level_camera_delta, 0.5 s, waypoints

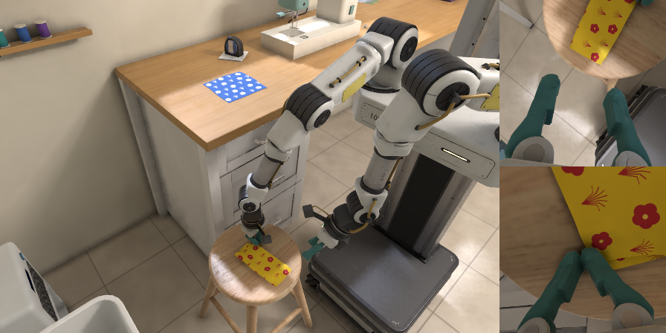R 14 868 633, 11 99 -2, -74 7 -67, 0. L 157 728 504, -51 86 0, 43 25 87, 43. Camera 1332, -1 66 75, 100 1 0

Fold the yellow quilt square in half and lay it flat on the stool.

R484501505 L500500500500500500500
